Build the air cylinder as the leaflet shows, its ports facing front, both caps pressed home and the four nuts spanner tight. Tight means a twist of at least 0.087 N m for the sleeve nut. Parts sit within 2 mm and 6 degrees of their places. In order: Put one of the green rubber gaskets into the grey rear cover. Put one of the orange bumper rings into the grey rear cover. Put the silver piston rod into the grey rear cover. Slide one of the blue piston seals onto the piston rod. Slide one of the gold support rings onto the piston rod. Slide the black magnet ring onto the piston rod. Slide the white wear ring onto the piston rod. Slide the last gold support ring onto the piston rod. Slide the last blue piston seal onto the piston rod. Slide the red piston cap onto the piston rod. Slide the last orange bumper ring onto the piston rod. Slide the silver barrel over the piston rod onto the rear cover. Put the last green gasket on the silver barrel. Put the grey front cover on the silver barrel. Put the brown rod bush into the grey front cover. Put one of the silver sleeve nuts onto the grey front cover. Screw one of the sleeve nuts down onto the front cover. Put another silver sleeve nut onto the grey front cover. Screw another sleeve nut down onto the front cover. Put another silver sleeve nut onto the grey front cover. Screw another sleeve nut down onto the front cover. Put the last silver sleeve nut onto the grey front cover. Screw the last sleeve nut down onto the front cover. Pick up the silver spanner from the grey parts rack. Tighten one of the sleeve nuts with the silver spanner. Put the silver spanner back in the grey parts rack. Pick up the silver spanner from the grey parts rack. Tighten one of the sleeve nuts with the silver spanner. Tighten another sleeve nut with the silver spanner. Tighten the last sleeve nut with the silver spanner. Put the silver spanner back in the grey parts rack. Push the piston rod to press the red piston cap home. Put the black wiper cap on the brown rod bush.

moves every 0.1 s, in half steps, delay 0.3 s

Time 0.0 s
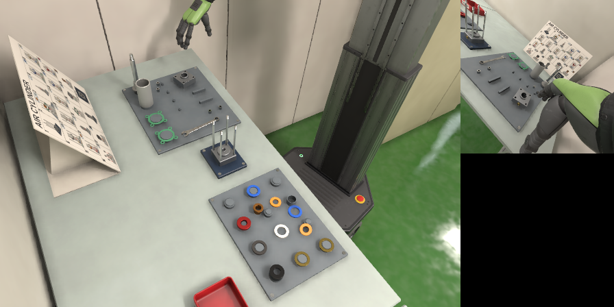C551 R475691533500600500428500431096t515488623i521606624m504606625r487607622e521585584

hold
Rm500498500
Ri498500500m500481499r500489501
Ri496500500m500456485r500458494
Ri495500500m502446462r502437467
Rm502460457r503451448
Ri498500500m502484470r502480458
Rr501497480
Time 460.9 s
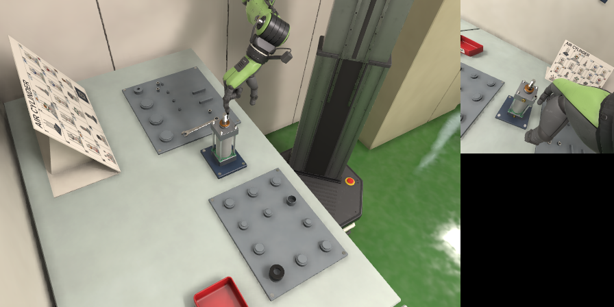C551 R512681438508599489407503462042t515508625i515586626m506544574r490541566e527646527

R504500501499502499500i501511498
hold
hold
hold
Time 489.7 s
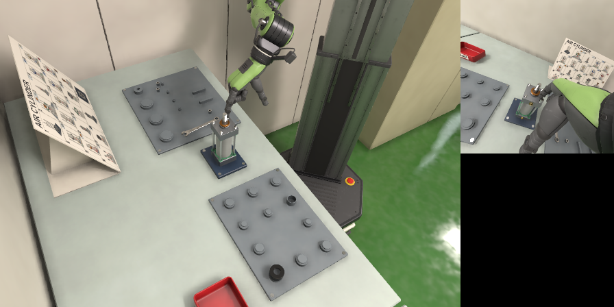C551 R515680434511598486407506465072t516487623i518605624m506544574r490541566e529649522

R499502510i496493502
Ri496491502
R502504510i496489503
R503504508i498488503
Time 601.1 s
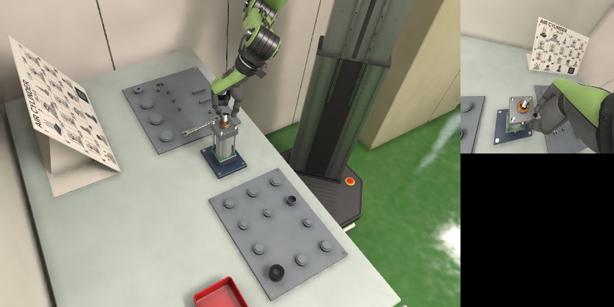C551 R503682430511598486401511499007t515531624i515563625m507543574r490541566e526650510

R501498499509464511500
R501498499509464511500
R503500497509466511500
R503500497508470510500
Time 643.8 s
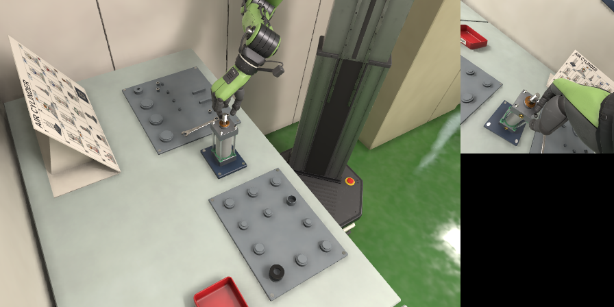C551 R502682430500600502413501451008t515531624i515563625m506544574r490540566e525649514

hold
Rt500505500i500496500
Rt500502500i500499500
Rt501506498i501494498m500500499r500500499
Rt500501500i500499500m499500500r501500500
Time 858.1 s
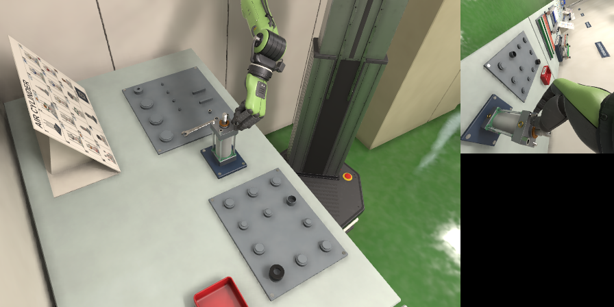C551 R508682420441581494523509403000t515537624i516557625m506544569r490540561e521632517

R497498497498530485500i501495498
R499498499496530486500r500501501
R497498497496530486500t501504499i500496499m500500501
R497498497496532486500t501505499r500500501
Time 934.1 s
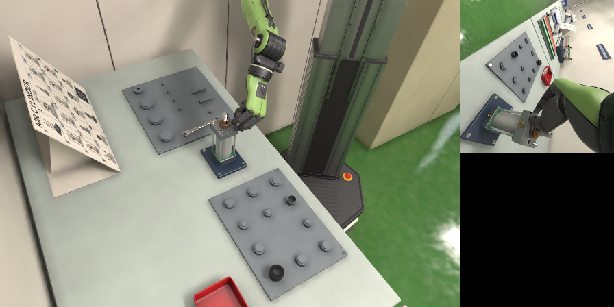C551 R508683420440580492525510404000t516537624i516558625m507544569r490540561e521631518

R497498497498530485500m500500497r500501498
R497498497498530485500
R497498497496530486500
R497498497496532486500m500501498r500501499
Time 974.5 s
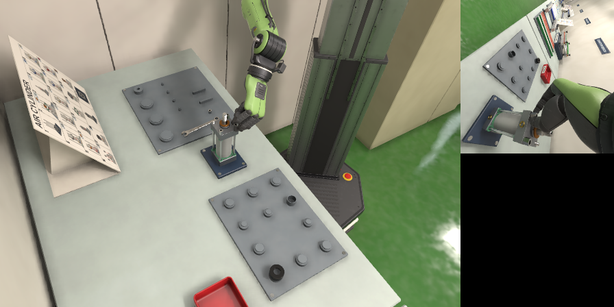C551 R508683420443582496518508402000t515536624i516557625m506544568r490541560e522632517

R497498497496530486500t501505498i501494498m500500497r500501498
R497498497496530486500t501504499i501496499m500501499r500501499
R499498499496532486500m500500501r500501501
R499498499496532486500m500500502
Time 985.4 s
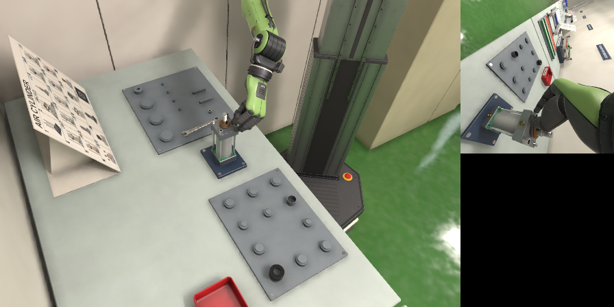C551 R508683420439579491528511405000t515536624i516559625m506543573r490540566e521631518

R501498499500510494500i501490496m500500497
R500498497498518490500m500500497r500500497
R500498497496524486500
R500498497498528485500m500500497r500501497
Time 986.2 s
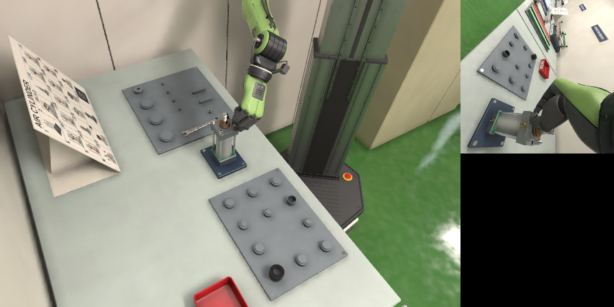C551 R508683420448586502507506400000t515537624i516557624m506544565r490541557e522633515

R497498497496532486500
R497498500496532486500i501494498r500501499
R496498499496532486500t502509497
R496498499496532486500
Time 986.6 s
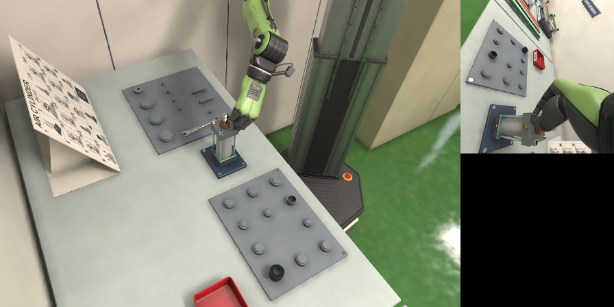C551 R508683420459591510485504401000t515540623i517554623m506545563r490542556e523634512

R497498500497532489500i501494498
R497498497497532489500
R497500497497532489500
R499500499495528490500
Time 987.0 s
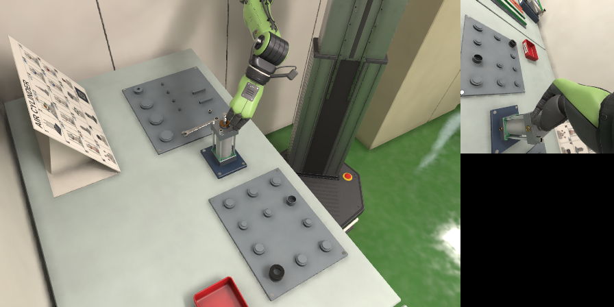C551 R508683420471595515463504407000t515540623i517554624m506545563r490543556e523636509

R499500499497524492500t501508497i501493498
R499500499498516496500t501503499i501497499
Rt501497500i500502500m500500501r500499501
R500500500t501496500i499503500
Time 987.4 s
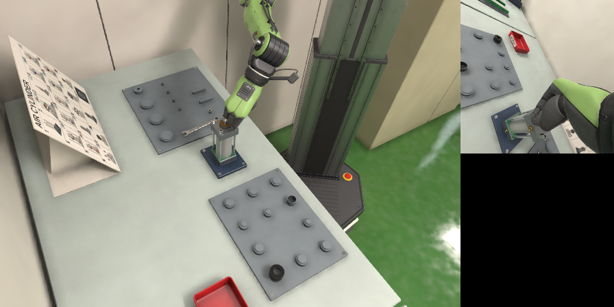C551 R508683420482597517445505416000t514540623i517554624m506545563r490543556e524637506

Rt501495500i499505500m500499501
Rm500499501r500500501
Rt500496501i499504501m500499505r500499505
Rt500497501i499503502m500500506r500498506
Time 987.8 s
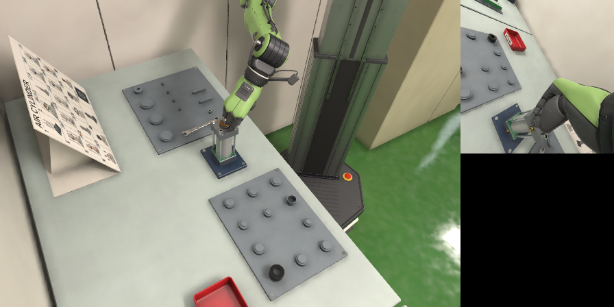C551 R508683420483597518443505418000t515536623i516557624m506544564r490542557e524637505

Rt500497501i499503502m500500506r500499505
Rm500500505r500499504
hold
hold
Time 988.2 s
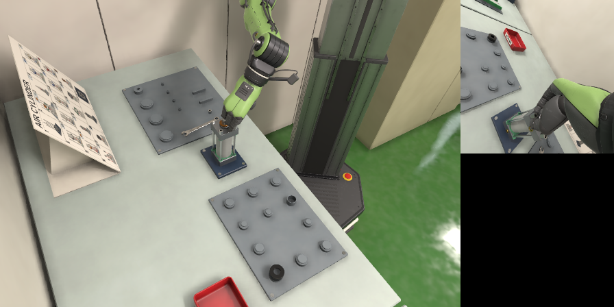C551 R508682420483597518443505418006t515531624i515562625m507543570r490541562e523637505

Rm499500501r500500501
Ri500501500
R503502500501494501500
R503502500503482505500
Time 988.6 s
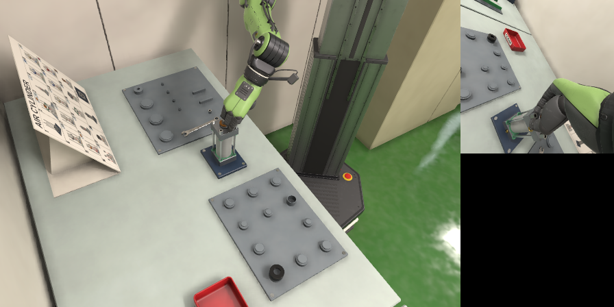C551 R508682420483597518443505418007t515531624i515562626m507543573r490540565e523637505

R503502500502472510500
R503500503501468511500
R503500503501468511500
R504500501501468511500r500500501
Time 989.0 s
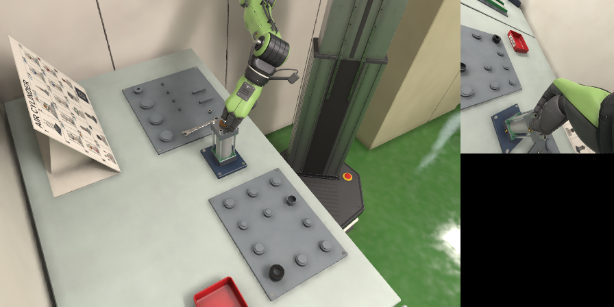C551 R508682420478596517452504412008t515530624i515563626m506543574r490540565e523636507

R504500501502468513500m500500501
R504500501501468514500
R504502501501468514500
R503502503499468513500
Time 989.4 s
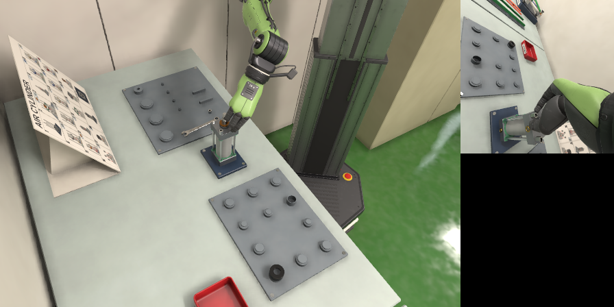C551 R508682420466593511474502404008t515530624i515563626m506543574r490540566e522634511

R503502503501470514500
R503500503501470514500
R504502501501470514500
R504502501499470516500
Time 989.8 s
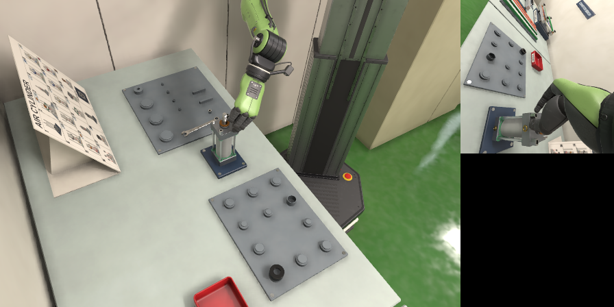C551 R508682420455589502496501400008t515530624i515563626m506543575r490540566e520632516

R503502503499470516500
R502502504499470516500
R502502504501472517500
R503502503501472517500
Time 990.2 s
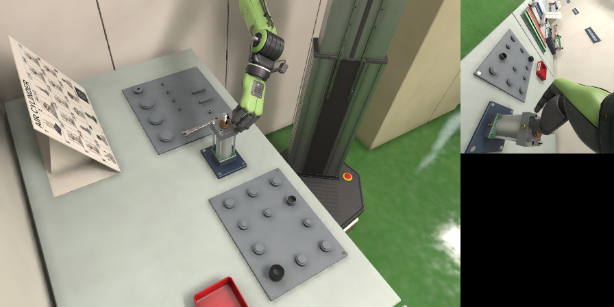C551 R508682420446584492518502402008t515530624i515563626m506543575r490540566e519630519

R503502503501476514500t500502500i500498500
R503504503499480510500
R501502501499486507500t500501500
hold
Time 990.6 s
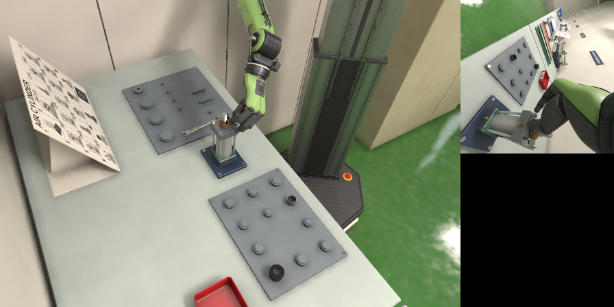C551 R508683420440577481537506407007t515531624i515563626m506543575r490540566e518627522

hold
hold
Rt500501500i500498500
Rt501506498i501494498m500500498r500500499
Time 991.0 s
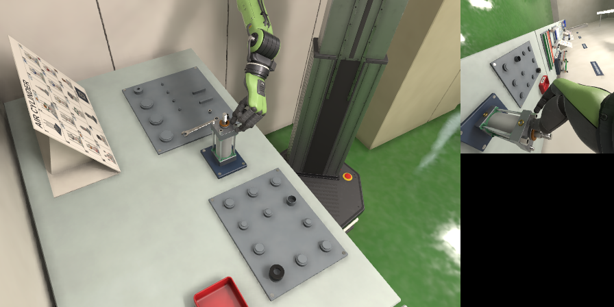C551 R508683420438575476542506410005t515532624i516561626m506544575r490540566e517627523

Rt500503500i500496500m500500499r500500499
Rt500502499i500497499
Rt500506499i501493498m500500499r500500499
Rt501511496i502488495m500500497r500500497
R500500500500504497500
R500500500500510494500t501511496i502489496m500500497r500500497
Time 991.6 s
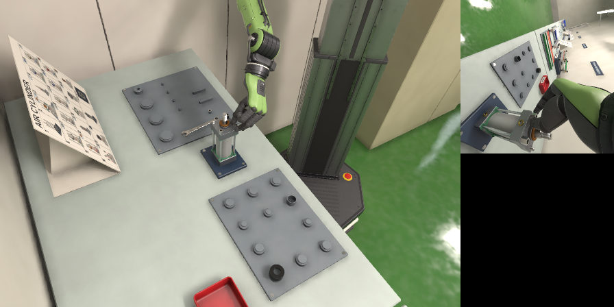C551 R509683420438575476542506410001t515535624i516557625m506544573r490540565e517627523

R500498500501516490500t501511497m500500497r500500497
R500498497501522487500m500500497
R500498497501528484500t501510497m500500497r500501497
R500498497501530484500
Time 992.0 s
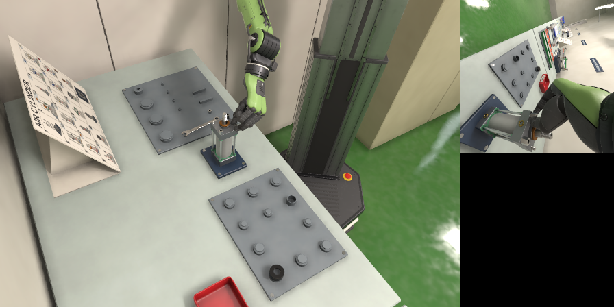C551 R508683420440578480537505407000t515536623i516557625m506544569r490540561e518627522

R497498497501530484500m500500497r500501497
R497498497501530484500
R499498499499530486500t502510497m500500497r500501498
R499498499499530486500
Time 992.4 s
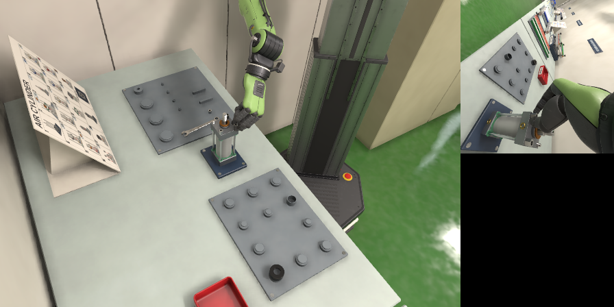C551 R508683420447584492517502402000t515536624i516557625m506544566r490541558e519630519

R497498497499530486500
R497498497499530486500t501509497m500501499r500501500
R496500499499530486500i501492497
R496500499499532486500
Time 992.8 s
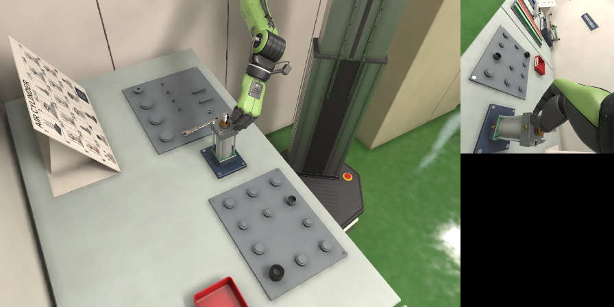C551 R508683420456590503496501400000t515539623i517553624m506544563r490542556e521632515

R496500499499532486500
R497500500498532487500
R496500502499532489500
R494500500499532489500
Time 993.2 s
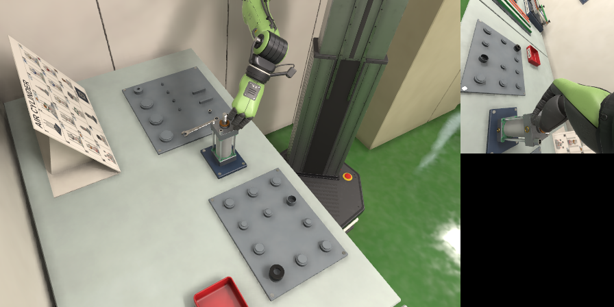C551 R508683420467594511473501404000t514539623i517553624m507545563r490543556e522634511

R494500500501530490500
R496500502500524492500
R496500502500516494500t500503499i501496499
Rt500499500i500501500
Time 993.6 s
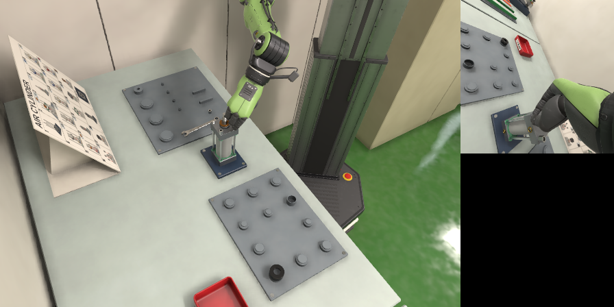C551 R508683420477596516454503411000t516540623i517553624m506545563r490543556e523636508

Rt499498500i499502500
Rt499497500i499503500
Rt499496500i499504500m500500501
hold
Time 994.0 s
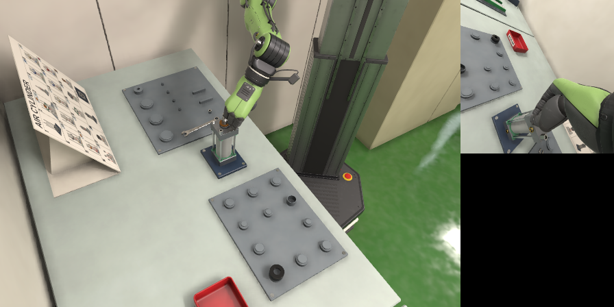C551 R508682420482597518446505416000t517538623i517555624m506545563r490543556e524637506

Ri500502500m500499502r500499502
Rt500499500i500502500m500499503r500499504
Rt499497501i499503501m499499505r500499505
Ri499503501m499500506r500499505
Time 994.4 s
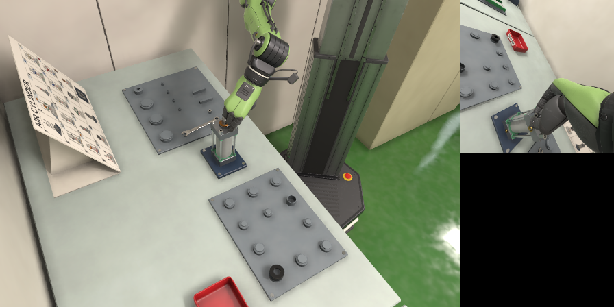C551 R508682420481597518446505416003t516534623i516559624m507545564r490543556e523637506

Rt499497501m499500506r500499504
Ri500501500r500499503
Rm500500503r500499502
Ri499501500
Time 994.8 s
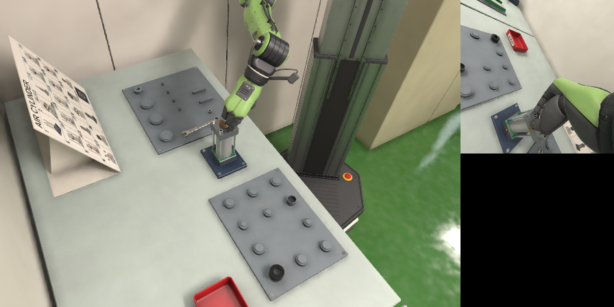C551 R508682420481597518446505416006t515532624i516562625m506544571r490541563e523637506

Rr500500501
Rr500500501
R500500500500494503500
R501500501502486504500
R503500500500478508500
R503500500499470510500t500499500
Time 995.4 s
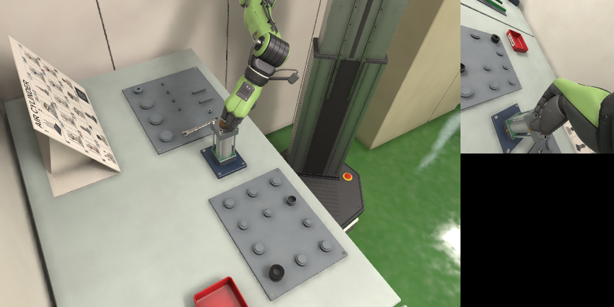C551 R508682420481597518447505416008t515531624i515563625m507544574r490540565e523636506

R504500501501468511500m500500501
R504500501502468513500
R504500501502468513500
R504500501501468514500
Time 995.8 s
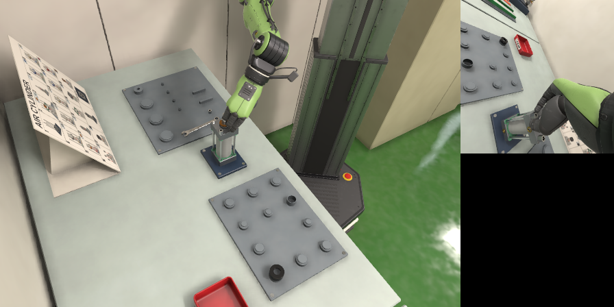C551 R508682420472595514462502408008t515530624i515564625m506544574r490540566e522635510

R503502503499468513500
R503502503501468514500
R503502503501470514500
R504500501501470514500
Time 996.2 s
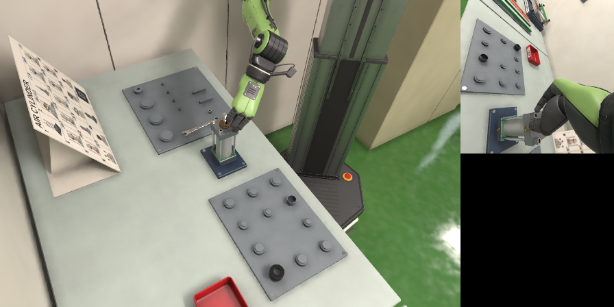C551 R508682420462592509481501402009t515530624i515564625m506544575r490540566e521634513

R504502501501470514500
R504502501499470516500
R503502503499470516500
R502502504499470516500
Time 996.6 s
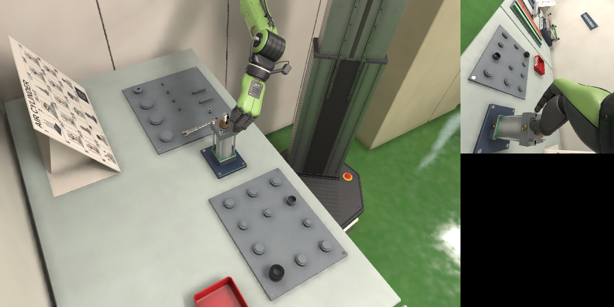C551 R508682420451587498506501400009t515530624i515564625m506544575r490540566e520631517

R502502504499472516500
R503502503499472516500t500502500i500498500
R503502503501476514500t500503500m500500499
R503502503501482511500t500501500i500499500m499500500
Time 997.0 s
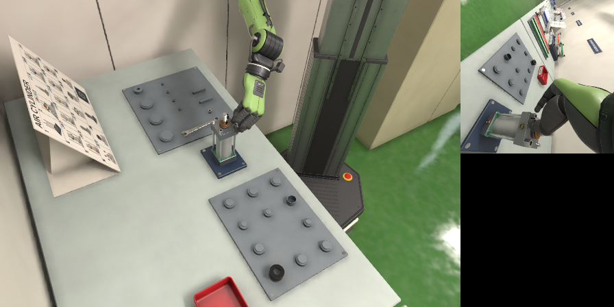C551 R508683420443581486528503404009t515530624i515564625m506544575r490540566e518628521

R501502501500490506500t500502499i500498499
Rt500500501i500499500
Rt500503499i500497499m501500499
R500500500500500500500t500500501i500501501m501500500
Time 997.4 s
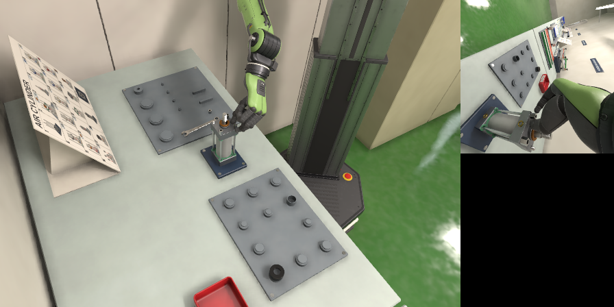C551 R509683420439575477542506409006t515532624i515562625m506544574r490540566e518627523

Rt500504500i500497501
hold
Ri500498499
Rt501506498i501495498m500500499r500500499
R500500500500506497500t501511496i502491496m500500497r500500497
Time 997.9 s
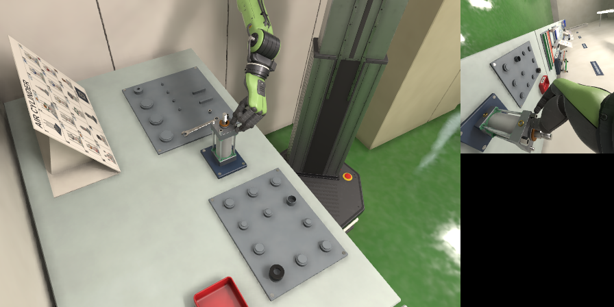C551 R509683420438575476542506410004t515533624i515561626m506544574r490540566e518627523

R500498497501512493500t501512496i502490496
R500498497499518489500i502490496m500500497r500500497
R500498497499524486500m500500497r500500497
R500498497501528484500m500500497
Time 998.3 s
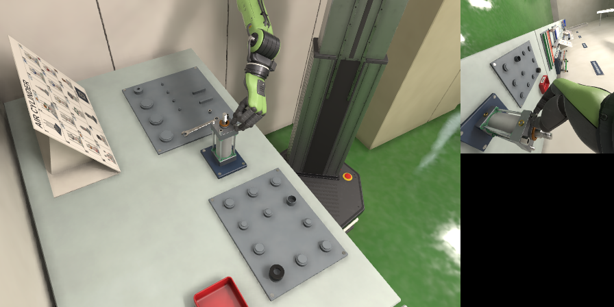C551 R508683420439576478540506408000t515537624i516557625m507544572r490540564e518627522

R498498496501530484500m500500497r500500497
R498498496501530484500
R497496497501530484500t503511496i501491497m500500497r500501497
R499498499499530486500m500500497
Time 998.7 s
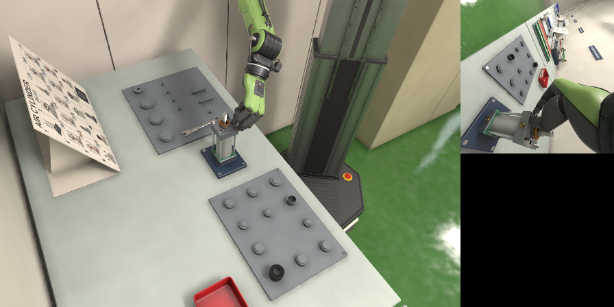C551 R508683420444582489524503403000t514537624i517557624m507544569r490540560e519629519

R499498499499530486500m500500497
R499498499499530486500t501509497m500501497r500501499
R497500497499530486500
R497500497499532486500r500501499
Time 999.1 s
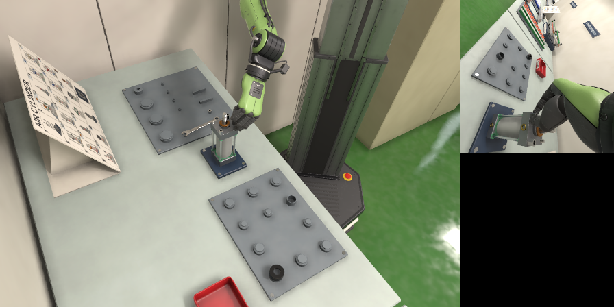C551 R508683420453588500502501400000t516539623i517554624m507544565r490541557e520632516

R497500497499532486500i501493497r500501499
R494500497498532487500
R494500497499532489500
R496500499499532489500i501494498
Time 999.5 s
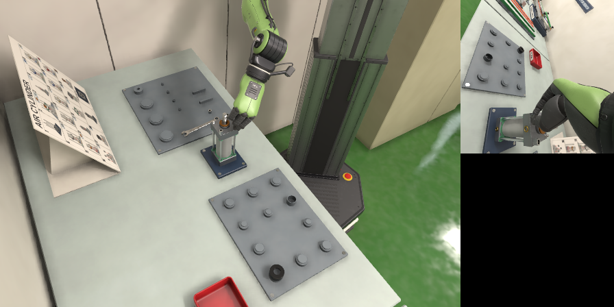C551 R508683420463593509480501402000t515540623i517554624m507545563r490542556e522634512

R499500499499532489500
R497500500501528490500
R497500500501522493500t502506498r500500501
R497500500500512497500t501501500i500498500m500500502r500499502
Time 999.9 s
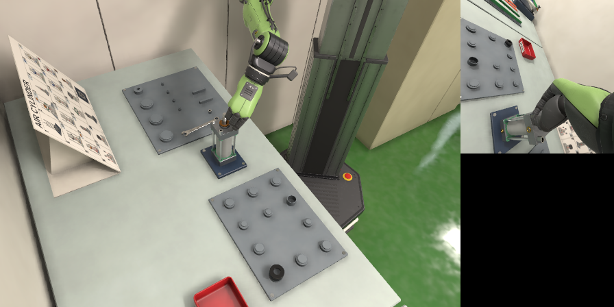C551 R508683420475596515458503409000t514540623i517554623m507545563r490543555e523636508

Rt500497500i499503500m500499502
R499500501500502500500t500495500i499505500m500499502
Rt500495500i499505500m500499502r500500502
Rm500500502
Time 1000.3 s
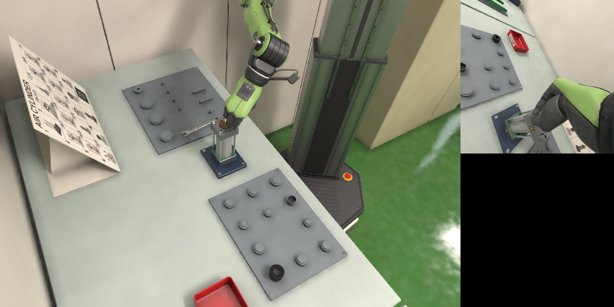C551 R508682420481597518447505416000t514538623i517554624m507545564r490542557e523637506

Rt501497501i500503501m500500505r500499504
Rt501497501i499503501m499500506r500499505
Rm499500505r500499505
Rm499500503
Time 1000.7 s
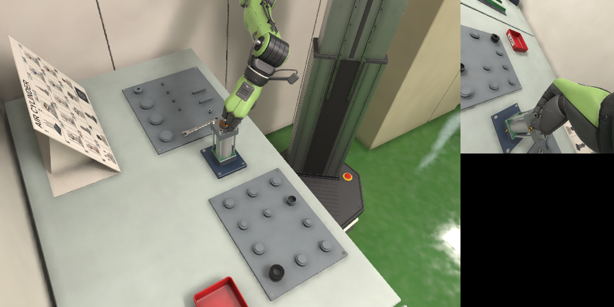C551 R508682420481597518446505416003t514533623i516560624m507544566r490542559e523637506

Ri499501500m500500502
R500502500t500499500r500500501
hold
hold
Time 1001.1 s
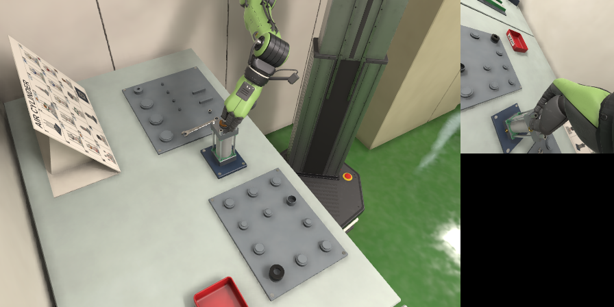C551 R508682420481597518446505416007t515531624i516563625m507544573r490541565e523637506

R503500500500494503500
R503500500500486506500
R501500501500476508500m499500501r500500501
R501500501501470511500
R504500501501468511500
R504500501501468511500
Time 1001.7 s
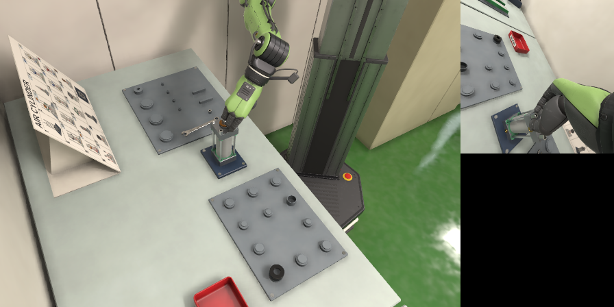C551 R508682420478596517452504413008t515530624i515563625m507544574r490541565e523636508

R504500501502468513500
R504500501501468514500
R504502501501468514500
R504502501501470514500
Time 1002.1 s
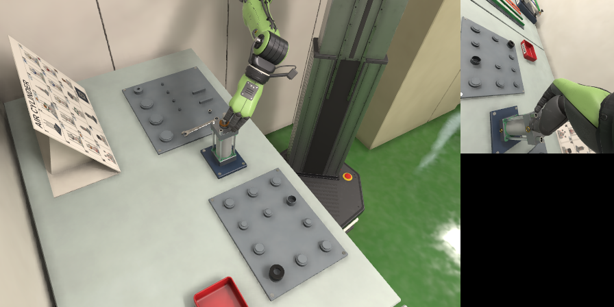C551 R508682420468594512470502405008t515530624i515563625m506544574r490541566e522634511

R504502501501470514500
R503502503501470514500
R503502503501470514500
R503500503499470516500
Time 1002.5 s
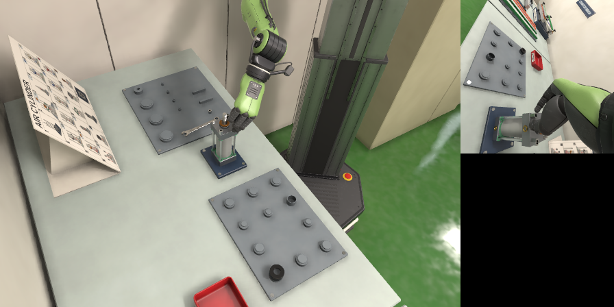C551 R508682420456590503495501400008t515530624i515563625m506544574r490541566e521632516

R503502503499470516500
R503502503499470516500
R502502504499472516500
R503502503499472516500t500502500i500499500
